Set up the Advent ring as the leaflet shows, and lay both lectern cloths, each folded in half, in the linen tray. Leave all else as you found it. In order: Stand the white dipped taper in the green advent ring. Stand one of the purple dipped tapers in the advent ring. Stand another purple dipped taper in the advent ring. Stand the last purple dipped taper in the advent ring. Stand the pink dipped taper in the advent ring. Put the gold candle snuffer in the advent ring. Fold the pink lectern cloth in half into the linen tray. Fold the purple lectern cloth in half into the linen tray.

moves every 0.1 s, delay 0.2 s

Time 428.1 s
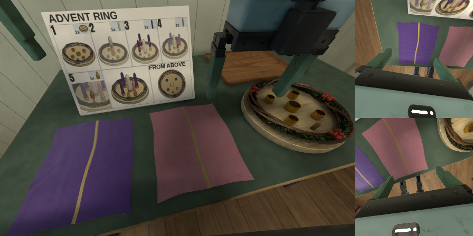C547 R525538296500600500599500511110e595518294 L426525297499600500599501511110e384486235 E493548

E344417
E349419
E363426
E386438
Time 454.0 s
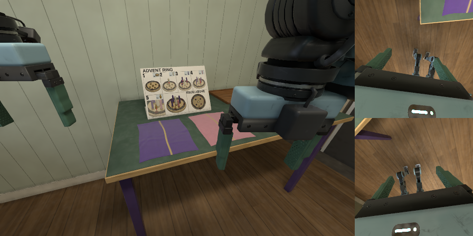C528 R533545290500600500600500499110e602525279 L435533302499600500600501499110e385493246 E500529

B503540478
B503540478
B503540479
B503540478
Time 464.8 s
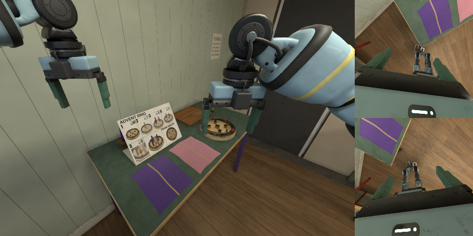C528 R533552324500600500600500499110e597532296 L435539336499600500600501499110e396497271 E500529

B515477502
B514480502
B511483502
B508487502
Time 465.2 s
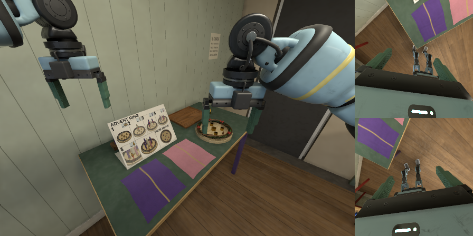C528 R533552324500600500600500499110e597531296 L435539336499600500600501499110e396497271 E500529

B506492501
B503496501
B502498500
B504496501
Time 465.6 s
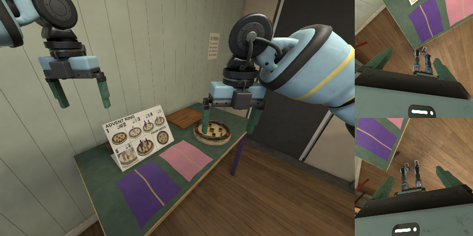C528 R533552324500600500600500499110e597531296 L435539336499600500600501499110e396497271 E500529

B509491502
B515485503
B520481503
B525477504
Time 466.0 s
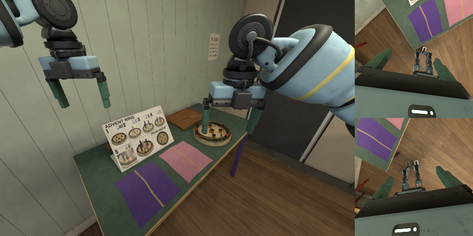C528 R533551324501600501600499499110e599532297 L435539336499600500600501499110e398497272 E500529

B528474505
B531471506
B534468506
B537466506
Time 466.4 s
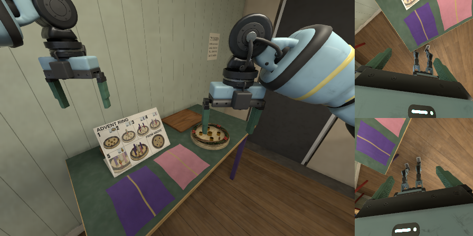C528 R533552324500600501600500499110e598531296 L435539336499600500600501499110e397497271 E500529

B538465507
B538464507
B538464507
B538464507
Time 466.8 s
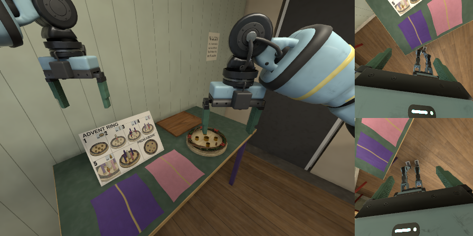C528 R533552324500600501600500499110e598531296 L435539336499600500600501499110e397497271 E500529

B537465506
B535467506
B533470506
B529473505
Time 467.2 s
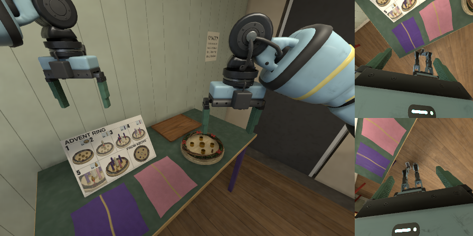C528 R533552324500600501600500499110e598531296 L435539336499600500600501499110e396497271 E500529

B526476504
B521480504
B517484503
B512489502
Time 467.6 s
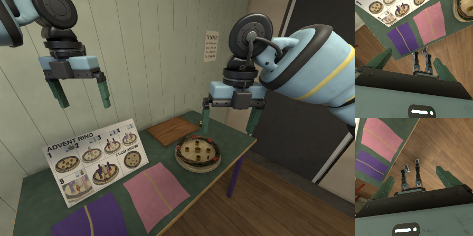C528 R533552324500600500600500499110e598531296 L435539336499600500600501499110e397497271 E500529

B507494502
B503497501
B507497501
B516495502
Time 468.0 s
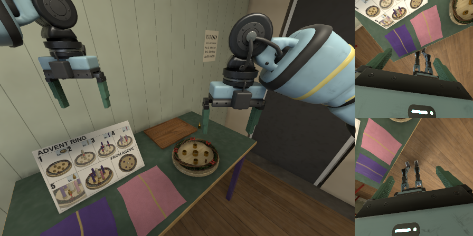C528 R533552324500600500600500499110e597531296 L435539336499600500600501499110e396497271 E500529

B527492503
B537488504
B546485505
B552483506
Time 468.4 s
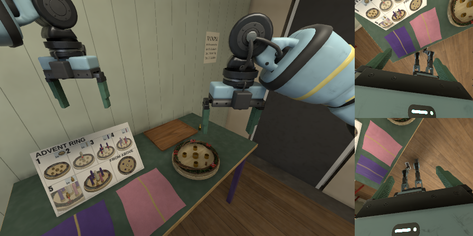C528 R533551324500600501600500499110e598532298 L435539337499600501600501499110e397497273 E500529

B557482507
B560481508
B562481508
B562481507
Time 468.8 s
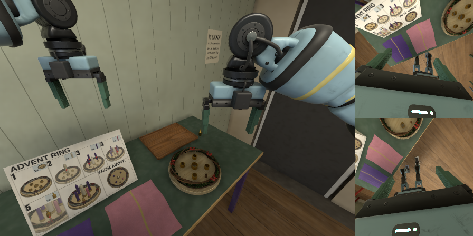C528 R533551324500600501600500499110e598531297 L435539336499600500600501499110e397497271 E500529

B560481507
B556482507
B551484506
B544486505
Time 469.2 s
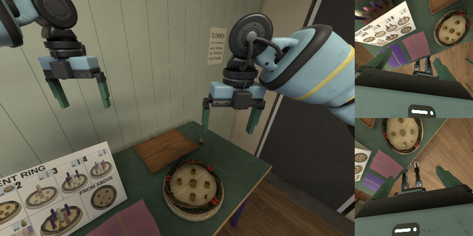C528 R533552324500600500600500499110e598531296 L435539336499600500600501499110e397497271 E500529

B536488505
B528491504
B518495502
B507498501
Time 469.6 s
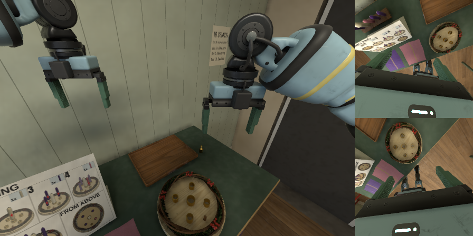C529 R533552324500600500600500499110e598531295 L435539336499600500600501499110e397497270 E500529

hold
hold
hold
hold
